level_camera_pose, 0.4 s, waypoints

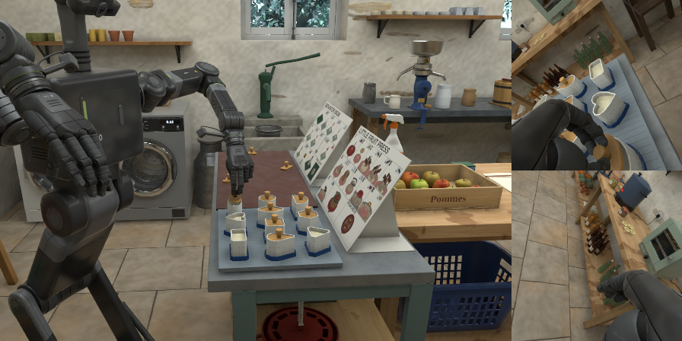R -279 224 629, 0 100 0, 89 0 -45, 96, tips 15 -12 123, 21 106 124, 4 106 125, -13 107 122, -28 104 102. L -63 476 1236, 0 100 -4, -27 3 96, 10, tips 15 -35 124, 23 -61 125, 6 -59 125, -10 -43 56, -22 -42 51. Base. Camera 587, 0 32 95, 100 0 0
R430556407500600500589500455096t500500500i500500500m500500500r500500500l500500500 L484619559500600496473503596010t500500500i500500500m500500500r500500500l500500500 B500500500

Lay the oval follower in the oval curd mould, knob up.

L484620560500600496472503596000t500490497i499506498m500505498r500501500
